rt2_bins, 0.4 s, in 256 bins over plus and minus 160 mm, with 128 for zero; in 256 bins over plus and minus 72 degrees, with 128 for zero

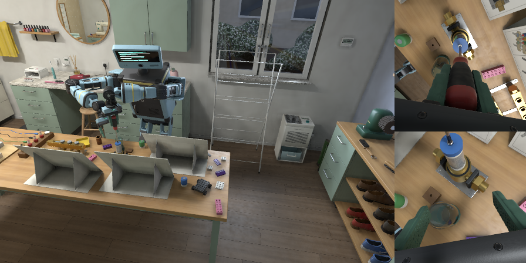R 478 -101 165, 32 47 -82, 82 -57 -1, 90. L 544 -11 296, 0 0 -100, 79 -62 0, 29. Base. Camera 1727 797 1057, -84 -18 -52, -23 97 3

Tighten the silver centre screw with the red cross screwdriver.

0 128 128 128 128 128 128 47 129 127 124 128 128 126 255 128 128 128
